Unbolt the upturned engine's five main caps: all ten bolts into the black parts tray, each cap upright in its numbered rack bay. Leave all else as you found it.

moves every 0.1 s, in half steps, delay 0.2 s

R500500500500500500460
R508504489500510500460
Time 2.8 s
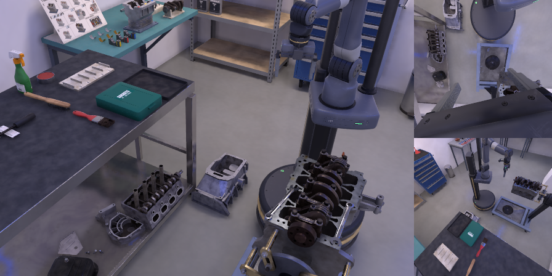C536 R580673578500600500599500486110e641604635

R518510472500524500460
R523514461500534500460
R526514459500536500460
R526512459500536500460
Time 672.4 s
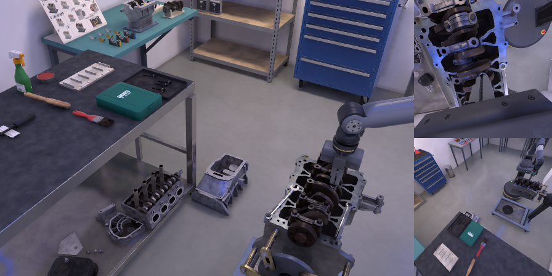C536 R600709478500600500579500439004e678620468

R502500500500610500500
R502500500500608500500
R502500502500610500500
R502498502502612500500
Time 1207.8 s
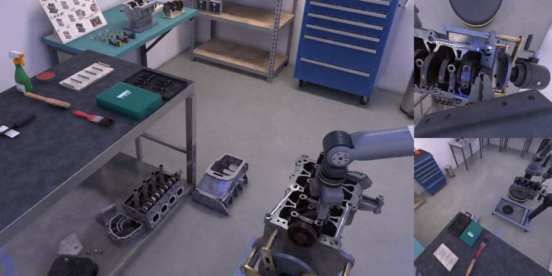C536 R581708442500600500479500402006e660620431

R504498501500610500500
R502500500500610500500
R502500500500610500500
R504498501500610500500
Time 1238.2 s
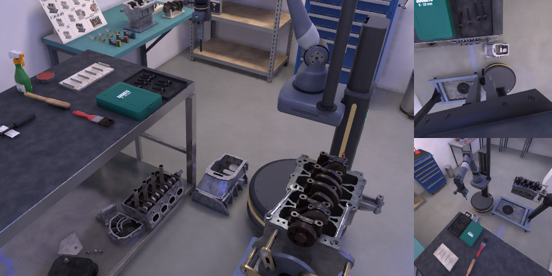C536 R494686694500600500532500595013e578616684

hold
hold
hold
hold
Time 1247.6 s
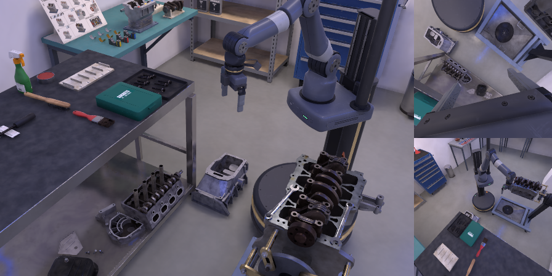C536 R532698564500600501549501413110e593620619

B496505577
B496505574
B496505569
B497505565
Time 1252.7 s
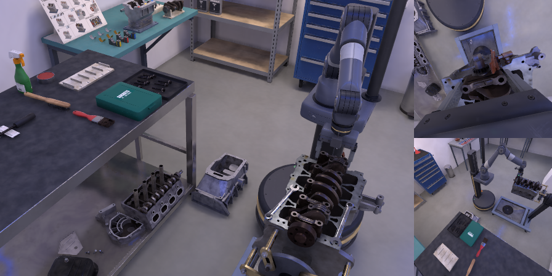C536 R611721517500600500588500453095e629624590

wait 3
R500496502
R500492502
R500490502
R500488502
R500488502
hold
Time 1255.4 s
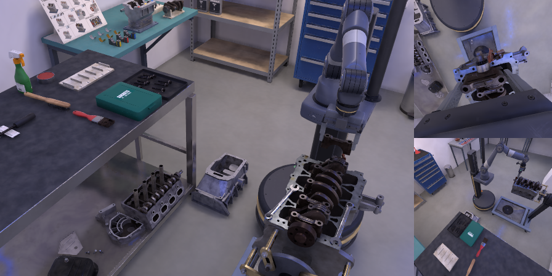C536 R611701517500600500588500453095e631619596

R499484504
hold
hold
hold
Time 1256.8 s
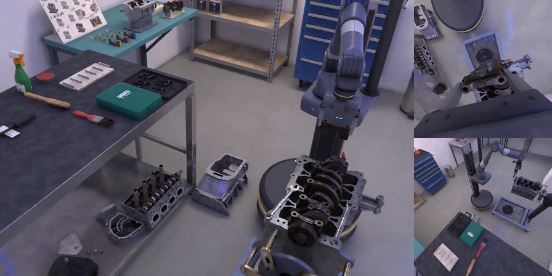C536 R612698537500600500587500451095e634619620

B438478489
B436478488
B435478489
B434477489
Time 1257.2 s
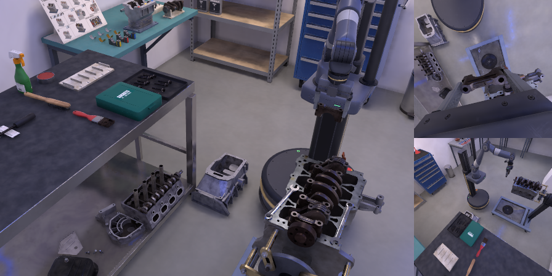C536 R614698566500600500586500449095e639619648

R499494504 B437478489
B440479489
B446481490
B452483492
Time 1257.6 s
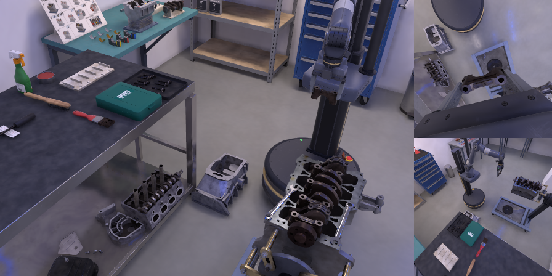C536 R617698596500600500584500446095e645619677

B457485493
B466488494
B474491495
B483494497
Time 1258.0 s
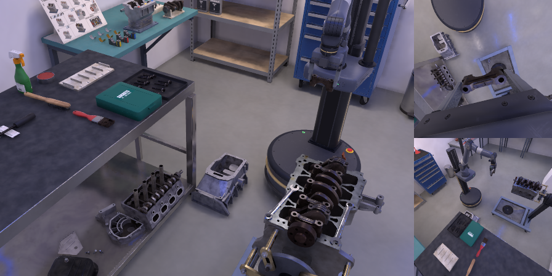C536 R620698619500600500583500444095e649619696

B492497499
B496496499
B494488497
B488477494
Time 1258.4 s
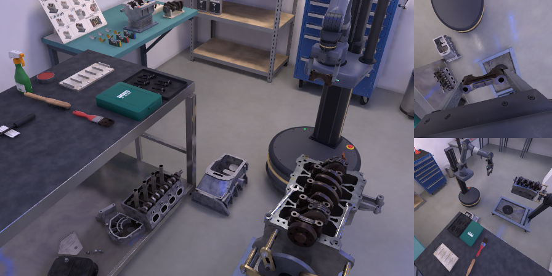C536 R620698624500600500582500443095e650619701

B482467492
B477459490
B474452489
B471447488
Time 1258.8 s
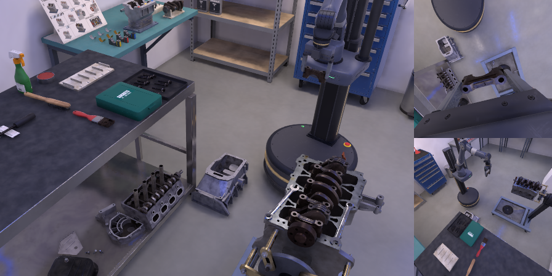C536 R613698637500600500581500441095e643619716

B469443487
B468442486
B469444486
B470446487
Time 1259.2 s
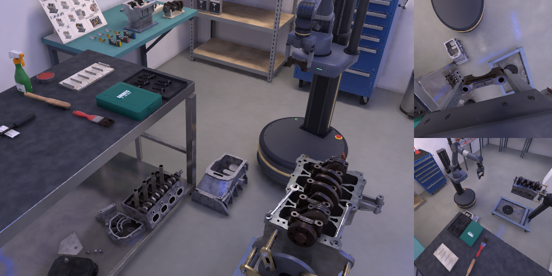C536 R598698664500600500579500439095e631619742

B473451488
B476457490
B481466492
B487476494
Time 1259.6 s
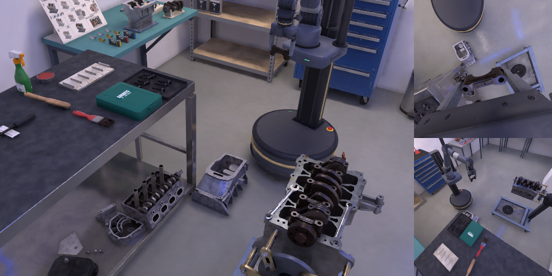C536 R584698691500600500576500436095e620619766

B493486496
B498493498
B502493499
B505485498
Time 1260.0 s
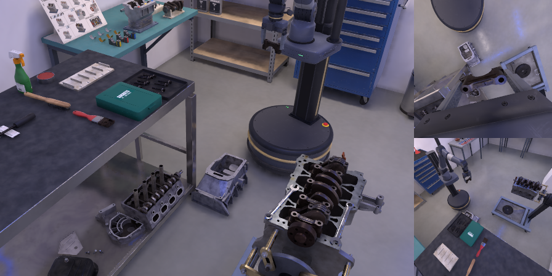C536 R579698702500600500575500434095e617619775

B507475495
B509466493
B512458492
B514451491
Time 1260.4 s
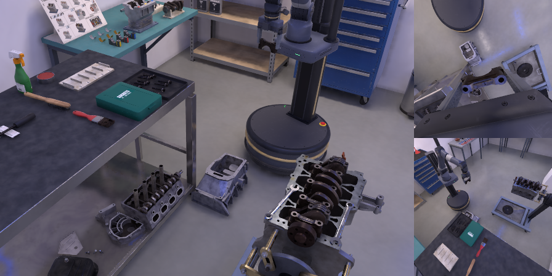C536 R570698706500600500575501434095e607619780

B515445490
B516441489
B518436488
B519434487
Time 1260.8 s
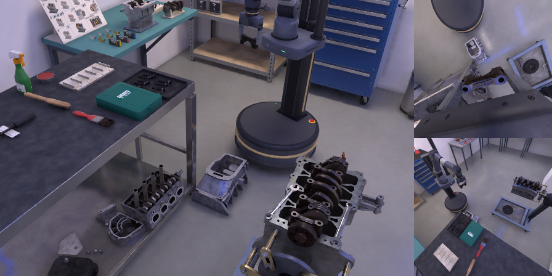C536 R547698719500600500573500431095e585619793

B519433487
B518433487
B518436487
B517440488
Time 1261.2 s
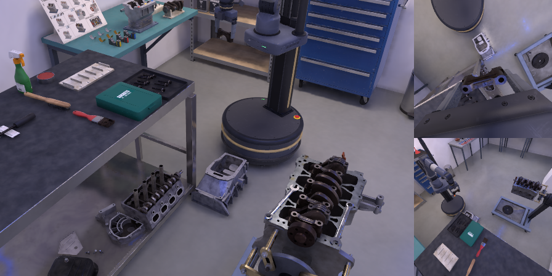C536 R517698738500600500570500429095e557619810

B516444489
B514450491
B512456492
B510464493
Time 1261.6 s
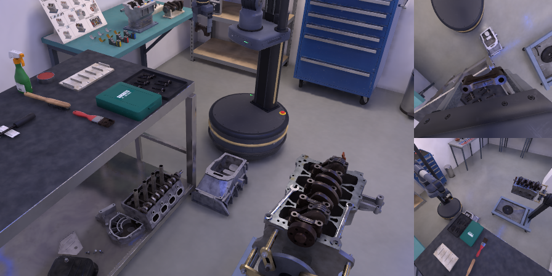C536 R490698756500600500568500426095e534619825

B507474495
B505483497
B503492498
B505495498
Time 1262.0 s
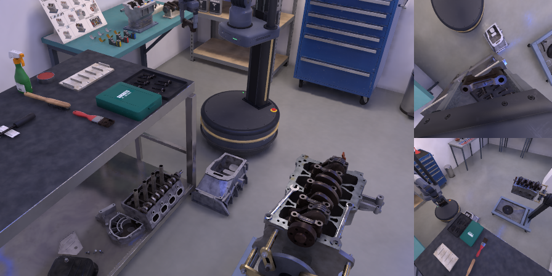C536 R476698766500600500566500425095e523619833

B513491495
B524483491
B535475487
B542469484
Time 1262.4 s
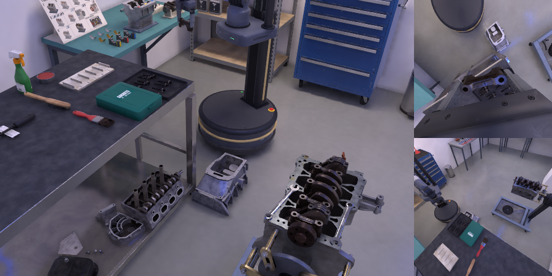C536 R468698767499600500565501424095e516619834

B547466482
B549465481
B549464481
B547466482
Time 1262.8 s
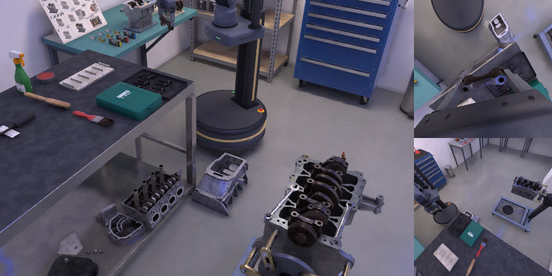C536 R441698771500600500561500421095e488619836

B543469483
B535475486
B526482490
B514490495
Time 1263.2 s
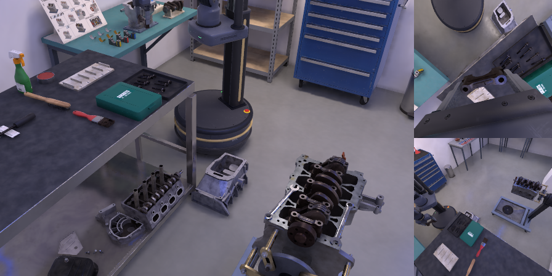C536 R411698777500600500557500418095e464619839

B508497497
B512501495
B526503490
B540503485
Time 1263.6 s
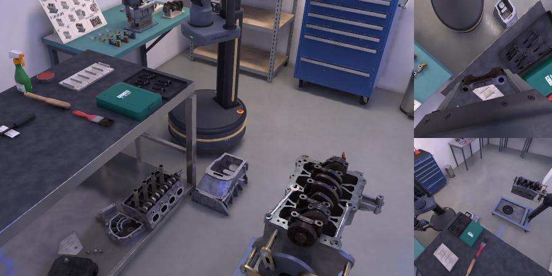C536 R402697779499600500556500417095e457619839

B551504481
B556504479
B559505478
B556504479
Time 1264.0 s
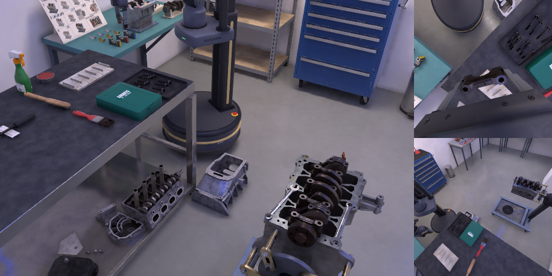C536 R382698773500600500552500414095e438619830

B549504482
B538503486
B524502491
hold
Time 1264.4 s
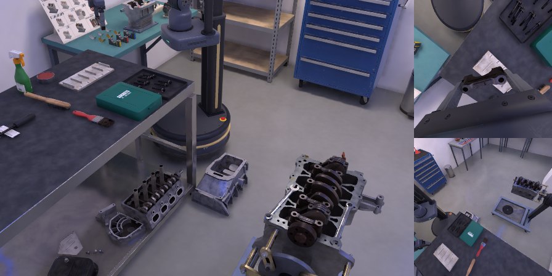C536 R357698768500600500547500412095e417619822

hold
hold
hold
hold
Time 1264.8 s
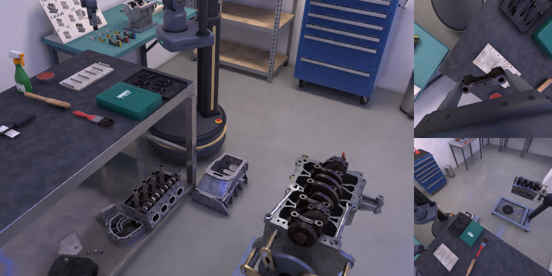C536 R353698767500600500546500411095e415619821

R502506502500494500500
R504516501500486500500
R506534499500476500500
R508548499500470500500
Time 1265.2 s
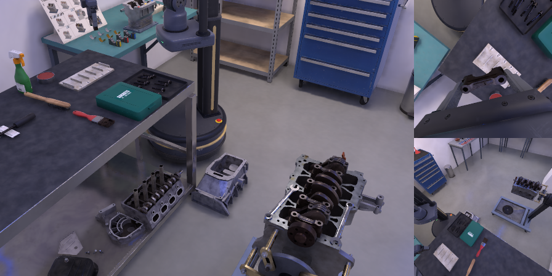C536 R353700767500600500550500413095e415619820

R508558499500468500500
R506562499498468500500
R506570499500470500500
R504572501500472500500
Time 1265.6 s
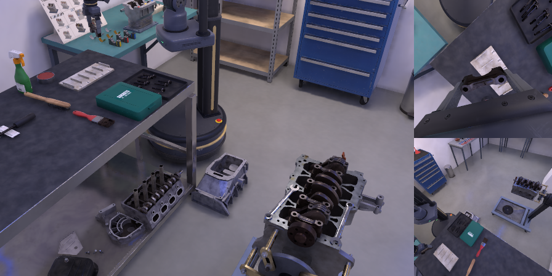C536 R354711766500600500567500426095e413622818

R502574498500472500500
R502570500500474500500
R504570503500478500500
R503568504498486500500
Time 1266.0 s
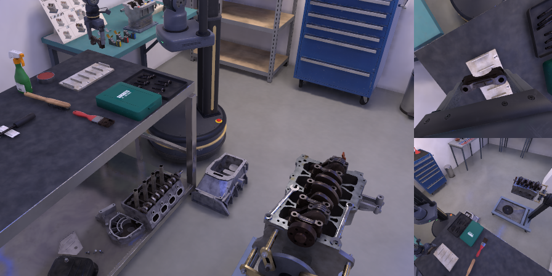C536 R354728765500600500581500442095e408627813

R501558504
R500540502500498502500
R500520502
hold
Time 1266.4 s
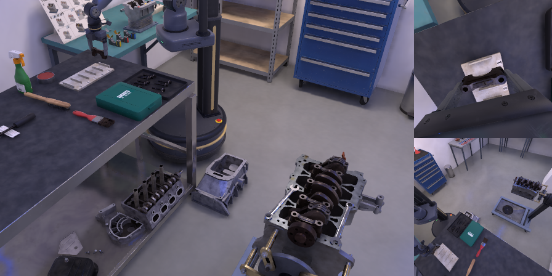C536 R354743766500600500586500449095e404632810

R502494502
hold
hold
hold
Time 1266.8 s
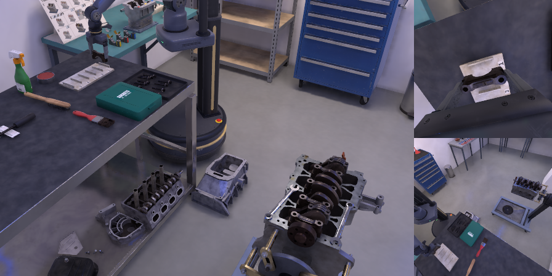C536 R355744766499600500586501449095e404632810

R502510502
R502524502
R501528504
R499528504
R500528502
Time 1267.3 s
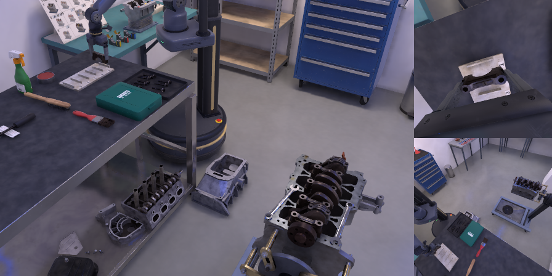C536 R355749766500600500586501449095e403635808

R502526500
R502518500
R502508502
R500504502
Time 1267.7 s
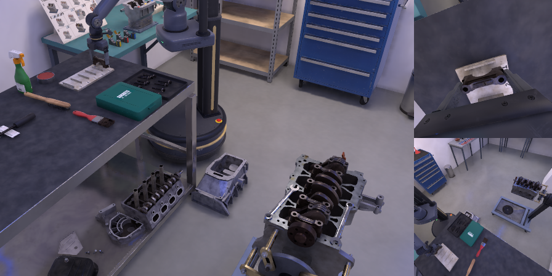C536 R355755766500600500586500449095e401638807

R502502500
R502500500
R502500502
hold
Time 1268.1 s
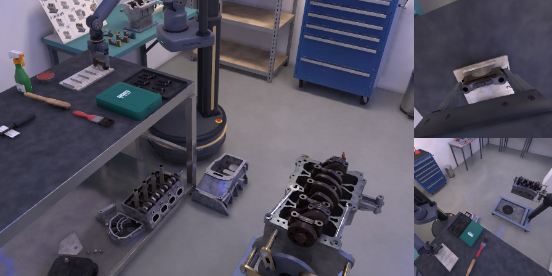C536 R355757765500600500586501449095e400639806

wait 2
R500502502500500500515
hold
R502500502
hold
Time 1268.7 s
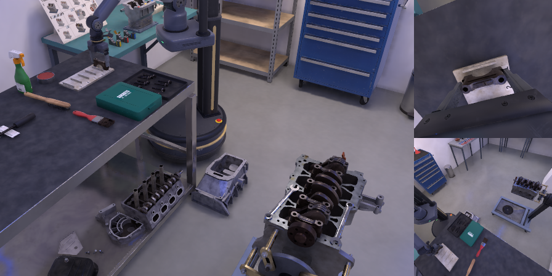C536 R355757765500600500586500449102e400639806

hold
hold
R500478502
R500452502
R500424502500506500500
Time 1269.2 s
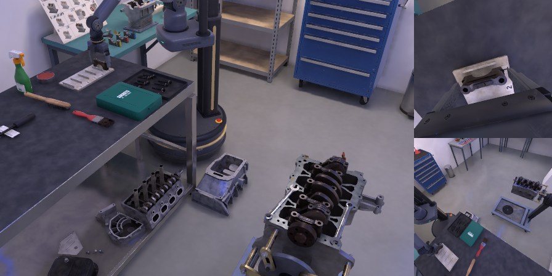C536 R355757766500600500586500449110e400638806

R499406504500514500500
R494400501500522500500
R488400498500528500500
R481400493500530500500
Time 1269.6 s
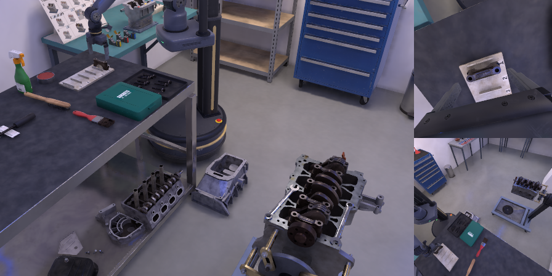C536 R354740766499600500582501443110e406630812

R471402490500530500500
R461406487500530498500
R454410484500530500500
R448418481500530500500
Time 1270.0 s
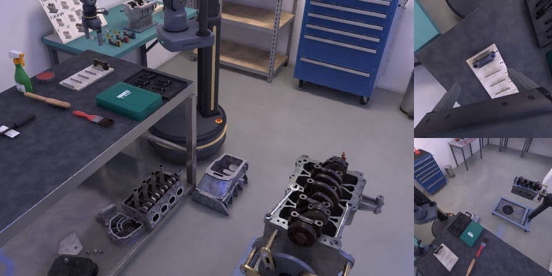C536 R349718763499600500568501426110e408627814

R444424480500528500500
R452442484500522500500
R463462487498516500500
R481482493
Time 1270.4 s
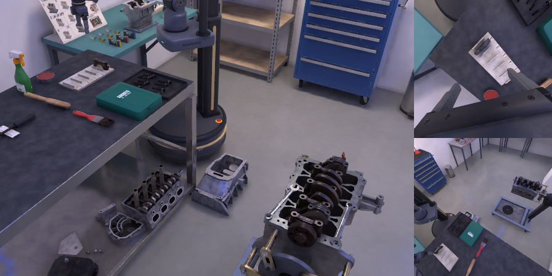C536 R336700759500600500549500413110e402633812

R494494499500502500500
hold
hold
hold
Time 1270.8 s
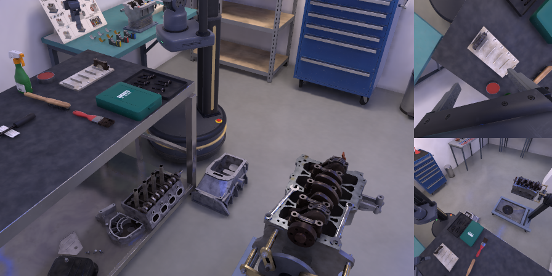C536 R334698757500600500546500411110e400635811

hold
B496500501
B486498505
B472496511
B458495516
